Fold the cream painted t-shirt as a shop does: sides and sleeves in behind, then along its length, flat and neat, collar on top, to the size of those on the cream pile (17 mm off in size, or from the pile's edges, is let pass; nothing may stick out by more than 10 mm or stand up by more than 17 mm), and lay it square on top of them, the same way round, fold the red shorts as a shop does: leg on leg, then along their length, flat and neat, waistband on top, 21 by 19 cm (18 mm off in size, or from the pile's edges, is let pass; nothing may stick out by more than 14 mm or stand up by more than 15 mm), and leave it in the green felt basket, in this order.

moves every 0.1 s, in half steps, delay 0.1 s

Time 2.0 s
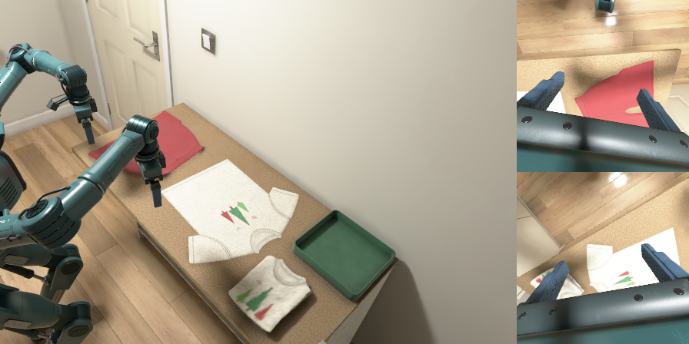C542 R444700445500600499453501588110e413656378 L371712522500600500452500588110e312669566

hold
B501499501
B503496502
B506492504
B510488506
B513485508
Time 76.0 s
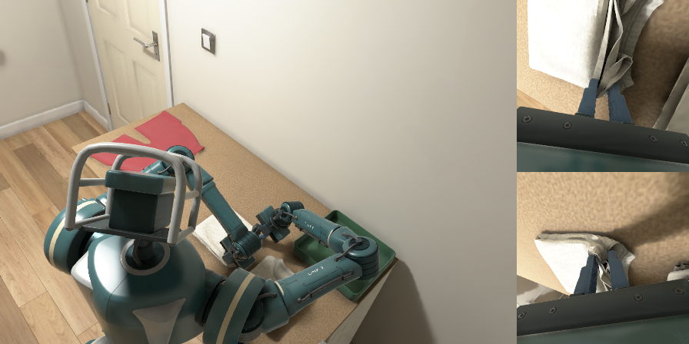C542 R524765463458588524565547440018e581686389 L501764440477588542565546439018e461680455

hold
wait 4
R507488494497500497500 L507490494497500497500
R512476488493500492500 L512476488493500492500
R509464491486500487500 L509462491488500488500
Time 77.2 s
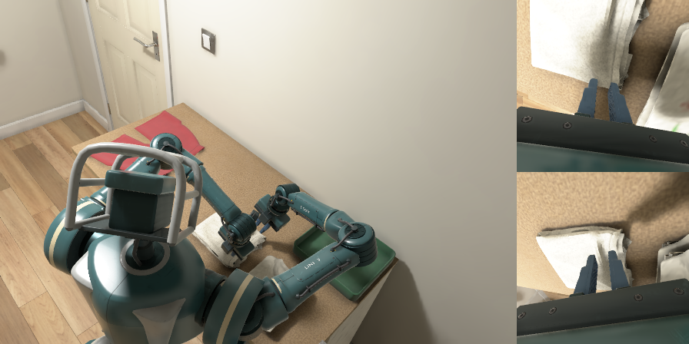C542 R525753462470595512570530435018e578678393 L502753439489595531570529435018e453675461

L497490503
hold
R502500501500500500500 L500500500500500500500
hold
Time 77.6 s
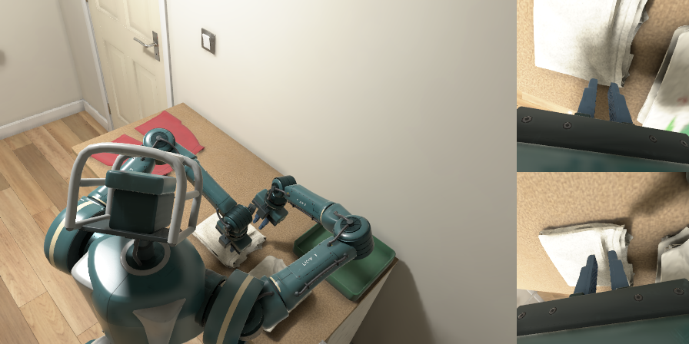C542 R524751463473596509570526434018e575675396 L501751440491596528570526434018e448673464

hold
R479496521496500494528 L483496519496500494528
R459490543491500487500 L462490540491500487500
R443490558486500483500 L446490557488500483500
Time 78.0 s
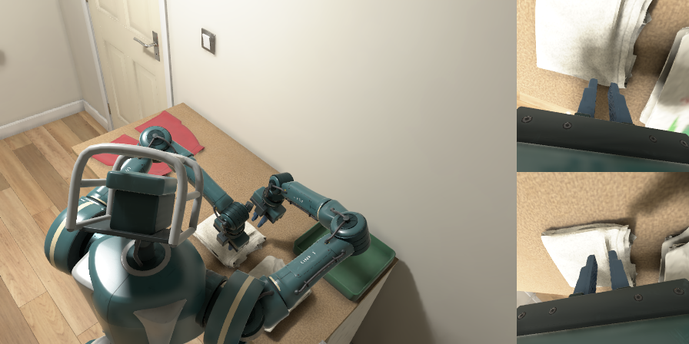C542 R521750466476597507571523434023e573674398 L499750442494596526571522433018e445673466

R441494561487502481500 L442494559487502481500
R441500563485502480500 L441500561485502480500
R439506562483500479500 L440504560482500481500
R440518559484500482500 L442516559482500481500
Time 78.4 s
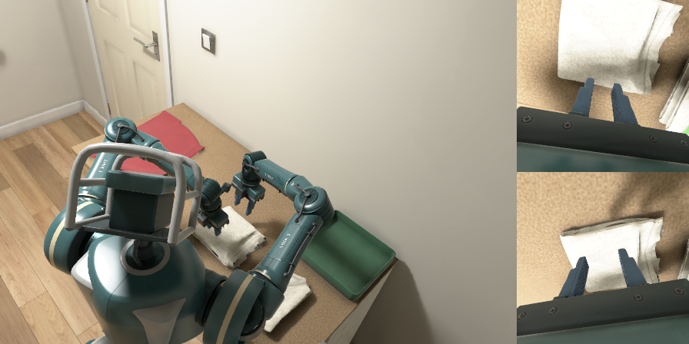C542 R508749479491599496573504431046e553673416 L486749455509598515573504431032e418675475

R447528553485500484500 L447526553483500484500
R458532545487500485500 L455532546486500487500e410532494
R466530535489500486500 L464530536488500488500
R479520521 L479520521
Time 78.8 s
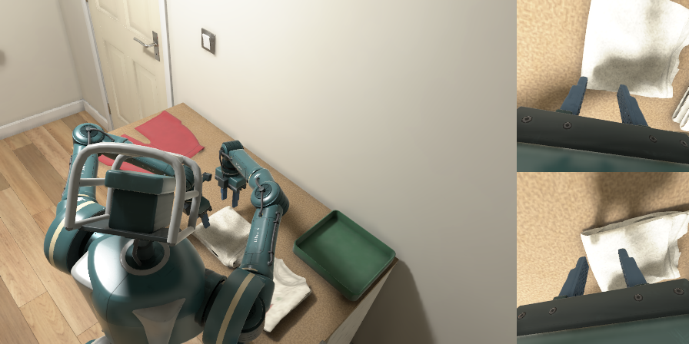C542 R497755490503599484572487432046e527684429 L475755466521598504572487432046e393682476

R491508509499500497500 L492506507
hold
L500500500
R502500501500500500494 L499502502500500500494
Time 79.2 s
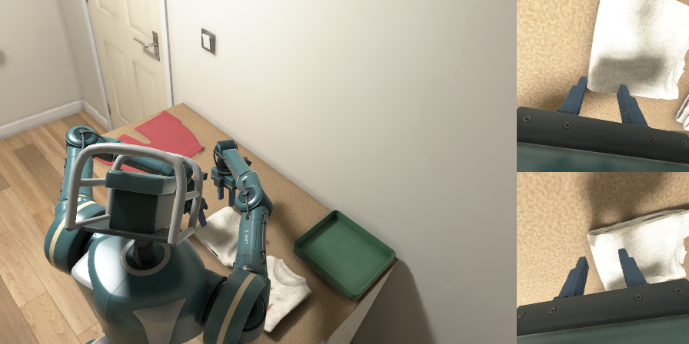C542 R495757491505598483572484432046e516690431 L473756468523597502572484432046e388685475

R501508503 L499508502498500499500
R498518504499500497500 L498516504497500497500
R497522503497500497500 L498522504497500497500
R494520504497500497500e470540499 L498522504497500497500e496508500
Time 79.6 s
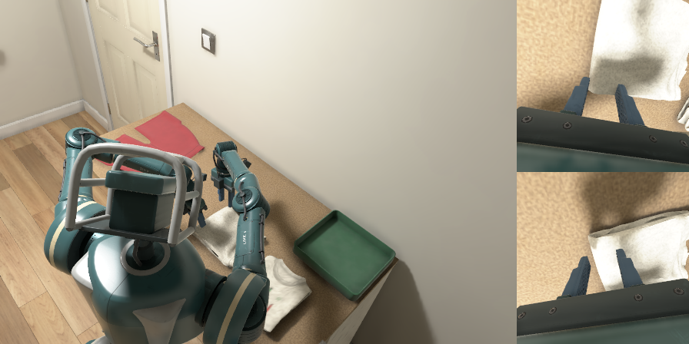C542 R495759492506598482572483433040e515692431 L472759468524597500571482432040e387686475

R497524501497500497500e472550498 L499522502497500497500e496512500
R502526496497500497500e484548497 L499522502497500497500
R503518497e496530500 L500522500
Re500514500 L500520500498498499500
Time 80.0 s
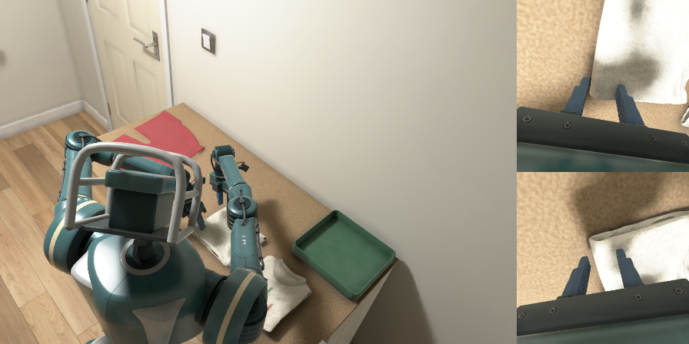C542 R494764492508598480572481433040e509702431 L472764469526596498571479433040e386689475

hold
L500502500500500500500
L500500500
hold
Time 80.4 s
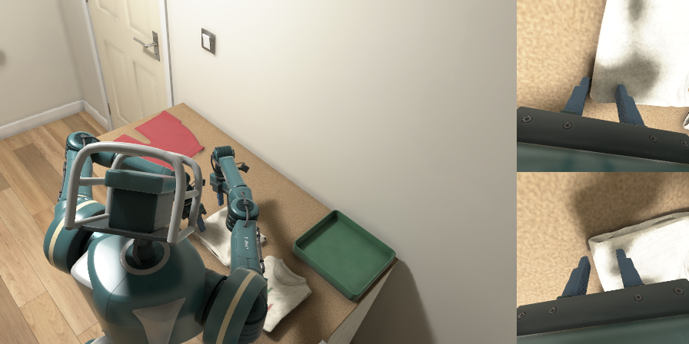C542 R495764492508598480572480433040e509703431 L472766469527596498571479433040e387690475

hold
R505500498500500500460 L504500495500500500460
R510500493 L509500491
R511500490 L511500490
R509498489 L510498492
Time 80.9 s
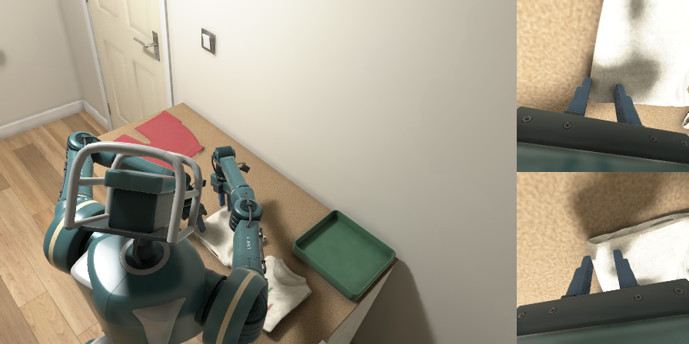C542 R496764491508598480572480433028e513704431 L473766468527596498571479433030e388690475

L505498494
hold
R500500500
hold
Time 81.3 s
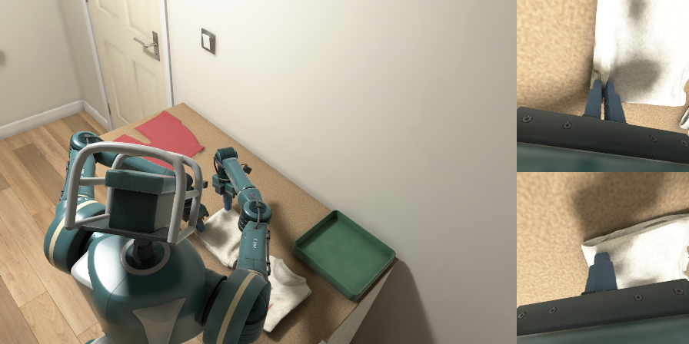C542 R497764490508598480572480433000e518704430 L475765466527596498571479433006e389690476

R500500500500500500540 L500500500500500500534
hold
R500500500
hold
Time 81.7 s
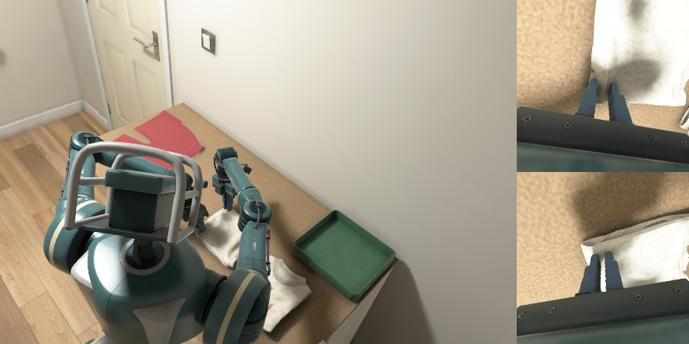C542 R497764490508598480572480433017e518704430 L475765466527596498571479433027e389690476

hold
hold
hold
hold
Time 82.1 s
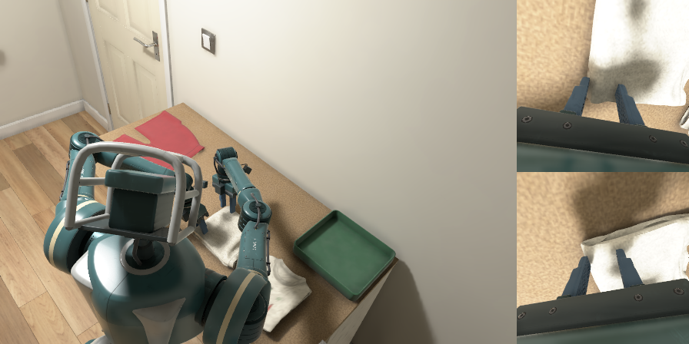C542 R497764490508598480572480433040e518704430 L475765466527596498571479433040e389690476

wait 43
R497496503504500500500 L498494505504500502500
R492494507508500501500 L494488508508500501500
R491492509511500500500 L491484509510498502500
R493492510509500500500 L491484509510498502500
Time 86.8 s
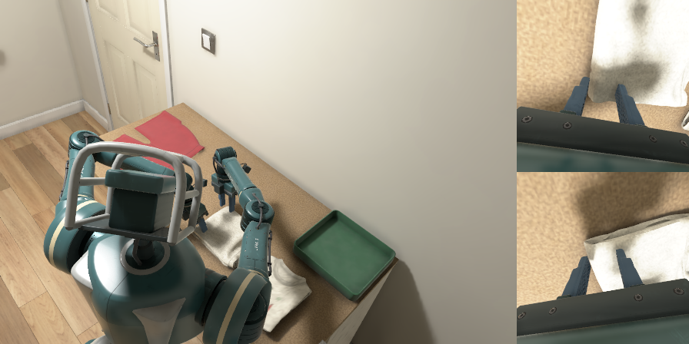C542 R496763491508598484572483432040e520704430 L474764468526597502572482432040e389689475

R495496506 L495490506
R497498503502500501500
hold
hold
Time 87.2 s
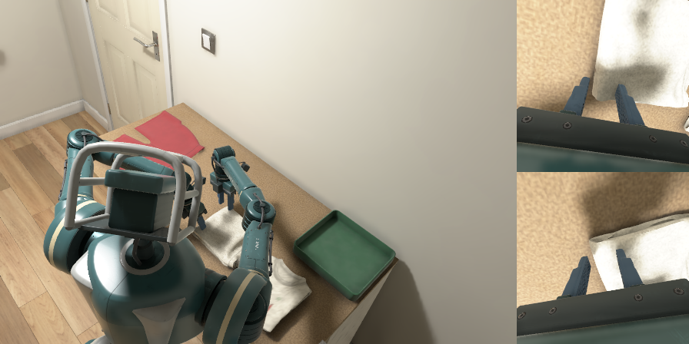C542 R495762492508599487572486432040e521704430 L473762469525597505572485432040e388688475

R500508500 L501508498
R500516500 L501514498
R500522500 L501520498
R498522499 L501522498
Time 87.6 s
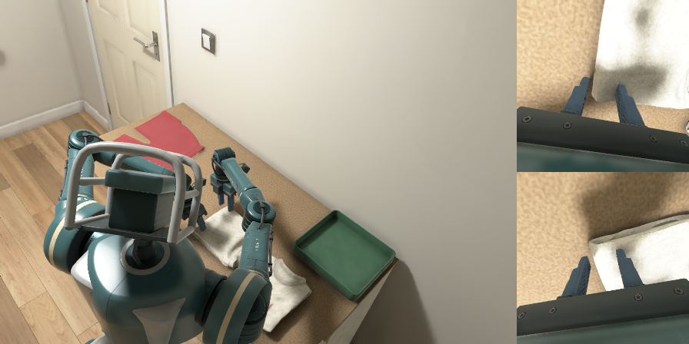C542 R495765492508599487572486432040e521705430 L473765468525597505572485432040e389689475

R498524499 L501524498
R500524500 L500522500
R500522500 L500520500
R500516500 L502516501
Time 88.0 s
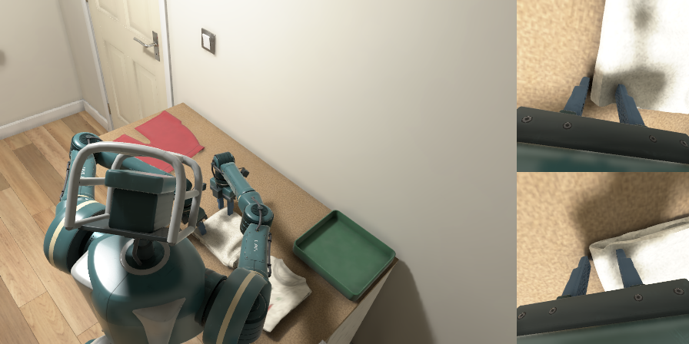C542 R495770492508599487572486432040e520707430 L473769468525597505572485432040e389691476

R500510500 L503510499
hold
hold
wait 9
R504502495500500500460 L502502496499500502460
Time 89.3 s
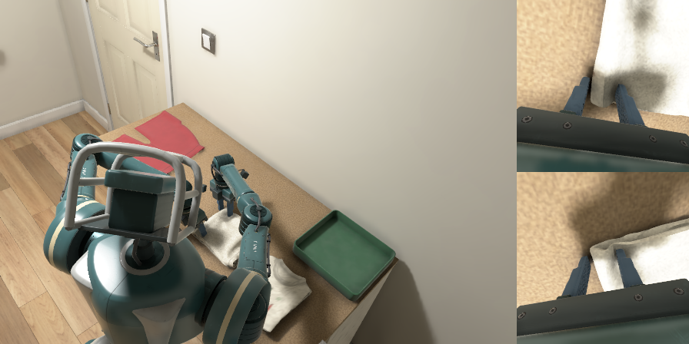C542 R495771492508599487572486432040e519708430 L473770468525597505572485432040e390692476

R508502493 L506502492
R511502490e527498499 L511502490
R510502492e526496496 L509504491
R506504496 L504504495
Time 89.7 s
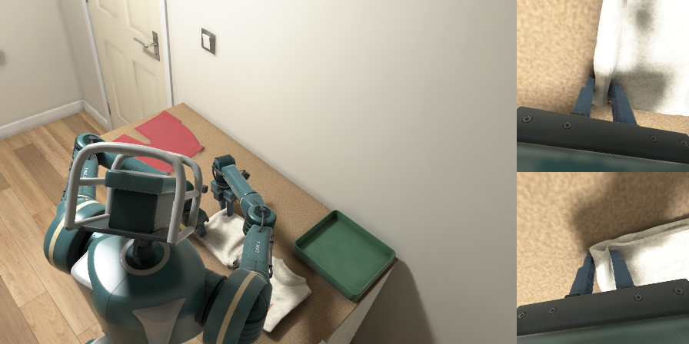C542 R496771490508599487572485432022e522708429 L475770467525597505572485432021e392692476

hold
hold
hold
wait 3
R505494498499500502500 L502492496502500501500e506486501
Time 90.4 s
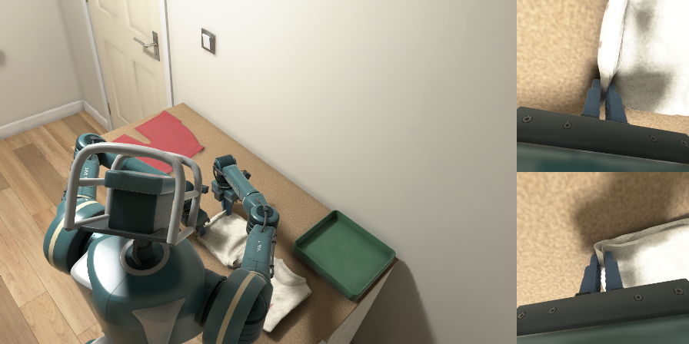C542 R496770490508599488572486432008e524707429 L475770466524597505572486433009e392692476

R506482496501500503500 L502478495
R507472494503500503500 L505470494503502503500
R504464495503500503500 L504466495
R504462495503500503500 L504462495503500503500
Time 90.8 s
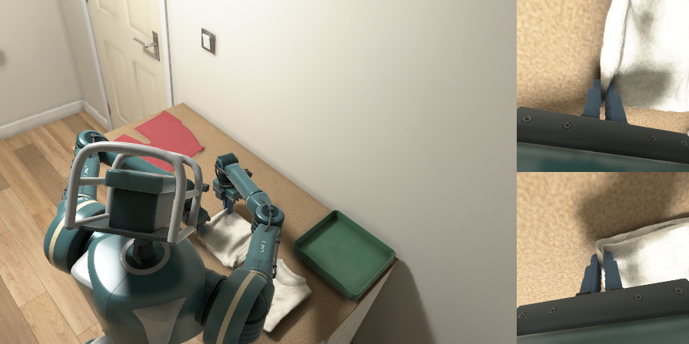C542 R497767489506599489572488432007e528705429 L476766466523597507572487432008e393689477

R504460495502500505500 L504460495503500503500
R507460494502500505500 L507460494503500503500
R507458494 L505460494503500503500
R508456493501500503500 L508456493505500504500
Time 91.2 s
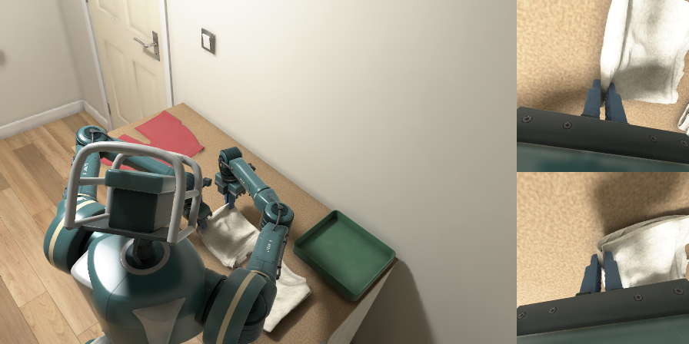C542 R499758488503600491573492432007e534702428 L477757465521597509572490432008e395684476

R509454491502500505500 L509456491503500503500
R509452491502500505500 L510452487502500505500
R511452490503500503500 L511452485e520464494
R512450488503500503500 L513452486503500503500
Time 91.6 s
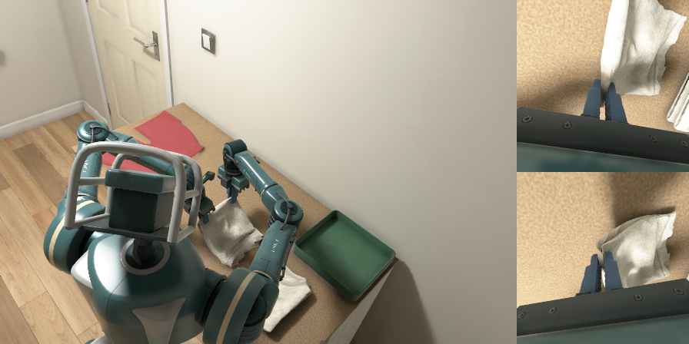C542 R500748487500600492573495432007e539697426 L479747462518598511573494431008e398679476

R513450486 L514450484503500503500
R515448487501500503500 L515448487502500505500
R514448489502500505500 L513448491
R515448491502502505500 L511448494503502503500
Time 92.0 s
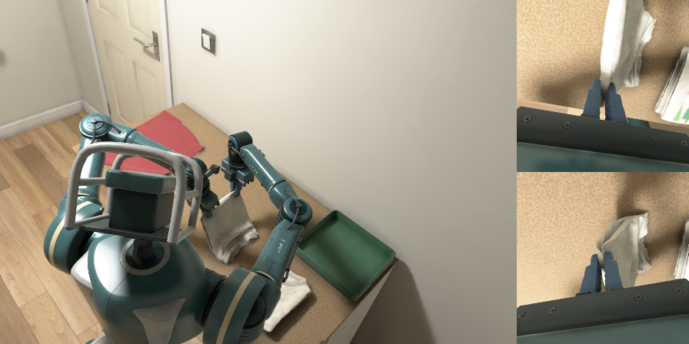C542 R504736484497600494573498432007e546691424 L482735459515598513573498431008e403670474

R513446495503504503500 L511446500503502503500
R517444497502506505500 L513444506502506505500
R520440500502510505500e513456486 L513442510504510506500
R525438503504512506500 L514440513506512505500
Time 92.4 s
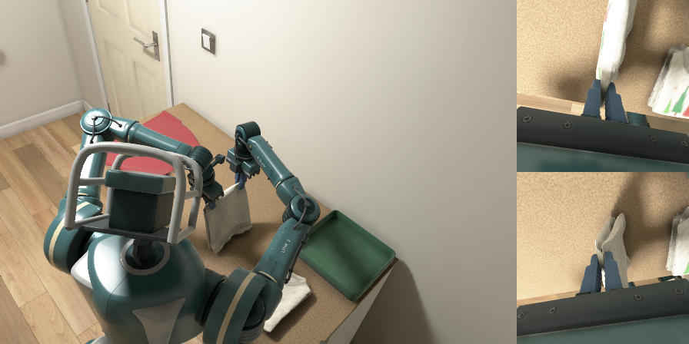C542 R506725483494600496571501430007e548687422 L484724459513598514571500430008e406666473

R526440505504512506500 L515440516505512504500
R527448508504512506500 L516446518504512506500
R526454510504514506500 L517454521504514506500e516478490
R524466511502516505500 L517466521505518504500
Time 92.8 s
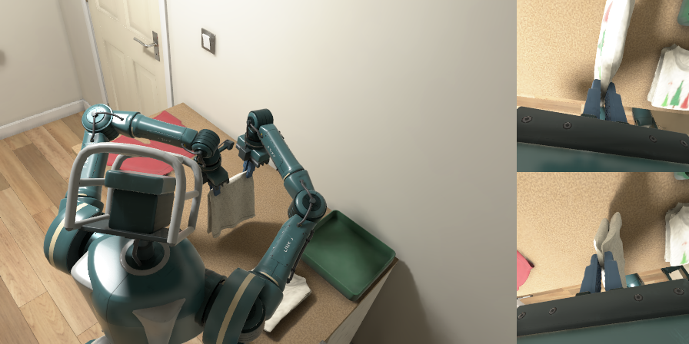C542 R512712484489599499564506423007e550679420 L487712463510598516564506424008e409661470

R523474513503520503500 L516476523505520502500
R520480514505524502500 L517482525506524501500
R520484514506528501500 L515484529504526500500
R520486514504528500500 L514486533504528502500
